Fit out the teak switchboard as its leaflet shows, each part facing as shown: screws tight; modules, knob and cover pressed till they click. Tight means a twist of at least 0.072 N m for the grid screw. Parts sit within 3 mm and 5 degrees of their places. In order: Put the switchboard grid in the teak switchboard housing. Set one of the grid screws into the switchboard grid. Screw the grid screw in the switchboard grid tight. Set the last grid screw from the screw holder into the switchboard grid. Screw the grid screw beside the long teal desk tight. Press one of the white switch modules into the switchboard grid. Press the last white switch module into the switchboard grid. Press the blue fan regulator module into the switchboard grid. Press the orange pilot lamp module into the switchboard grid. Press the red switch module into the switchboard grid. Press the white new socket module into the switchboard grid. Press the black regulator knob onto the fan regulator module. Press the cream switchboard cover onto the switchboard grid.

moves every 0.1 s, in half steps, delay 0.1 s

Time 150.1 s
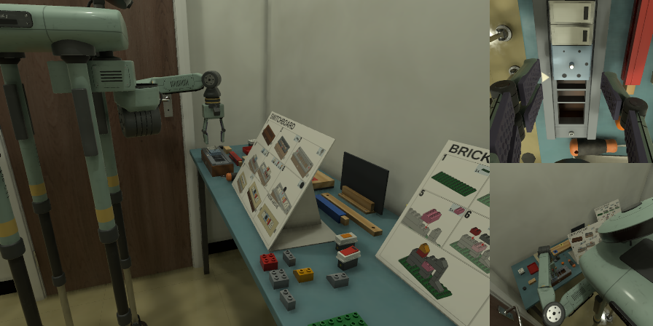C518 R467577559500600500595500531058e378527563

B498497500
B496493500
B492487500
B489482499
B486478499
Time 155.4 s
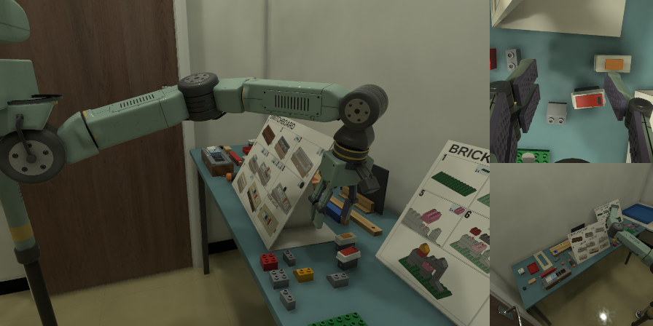C518 R550579395491597521595502532064e477520425

R544546520
R520546513
R507540508
R502524505
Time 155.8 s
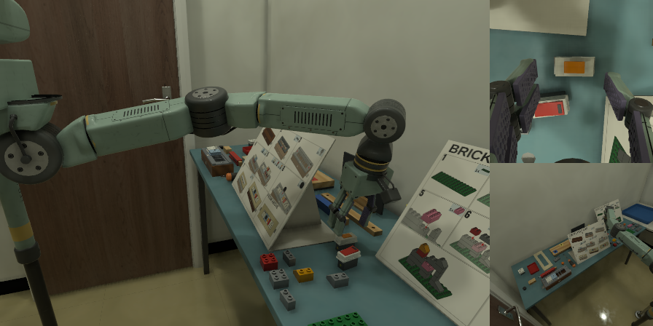C518 R561587398492597521595501531064e481526417

hold
R499500502
hold
hold
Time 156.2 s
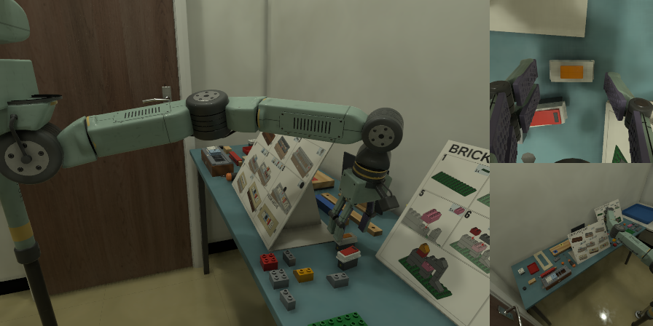C518 R561590399492597521595501531064e481528418

R502510501
R502520501
R502524501
R500520500501500498500
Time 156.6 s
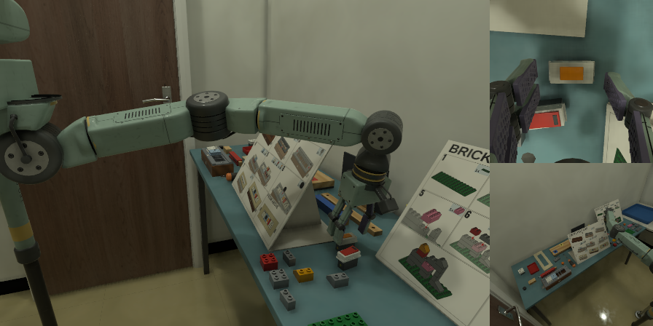C518 R561592399493597521595500531064e481529418

R500512500
R499506502
hold
R500500500500500500466
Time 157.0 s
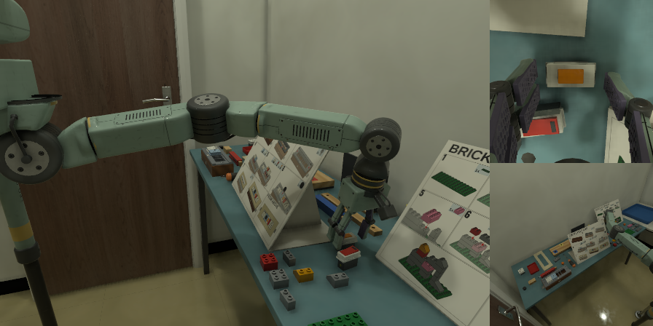C518 R561594399493597522595500531064e481530419

hold
hold
hold
hold
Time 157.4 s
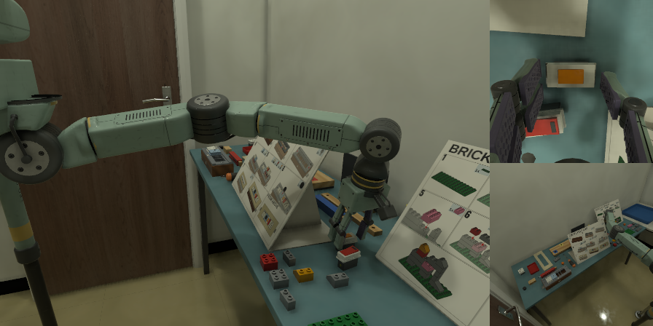C518 R561595399493597522595500531053e481530419

hold
hold
hold
hold
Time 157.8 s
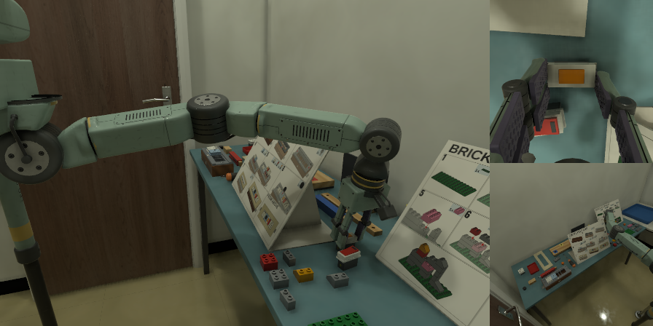C518 R561595399493597522595500531044e481530419

hold
R500480500
R499458502
R497428501
R490416497
